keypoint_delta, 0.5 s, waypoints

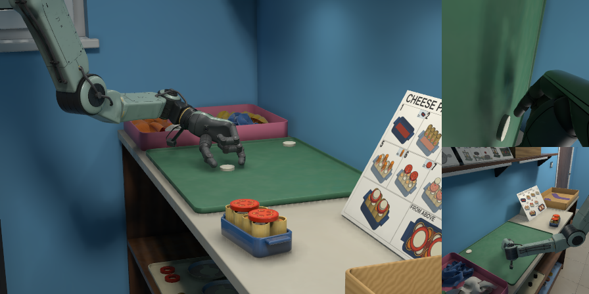R 7 473 1856, 24 50 -83, 96 1 28, 36, tips 20 18 149, 19 94 150, 8 53 89, -13 48 79. Base. Camera 501, 0 23 97, 100 2 0

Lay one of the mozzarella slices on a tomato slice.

R500507501504500501496500498t500502500i500497500m500500501r500500499
